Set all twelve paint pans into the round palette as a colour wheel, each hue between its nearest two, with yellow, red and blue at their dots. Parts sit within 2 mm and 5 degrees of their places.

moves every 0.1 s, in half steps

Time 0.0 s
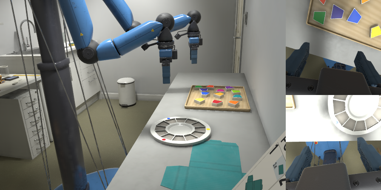C518 R522574507500600500490500401094e446538499 L565574593500600500490500401094e487527600

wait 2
L498500502 B500500499
L497500507 B500500498
L497498508500498500500 B500500497
L497498508 B500500495
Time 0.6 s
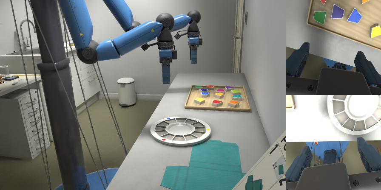C518 R522574506500600500489500401094e445538499 L565573593500600500490500401094e487527600

L495500511500498500500 B500500494
L496500513500496500500 B500500494
L494500517 B500500493
L495500519500496500500 B500500491
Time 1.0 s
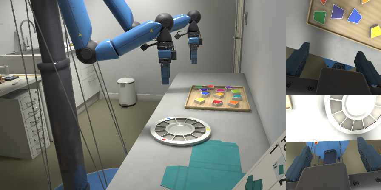C518 R521574504500600500487500401094e444538498 L565573593500600500490500401094e487527600

L495500519500496500500 B500500490
L493498521500496500500 B500500489
L492498525500496500500 B500500489
L492500525500496500500 B500500488
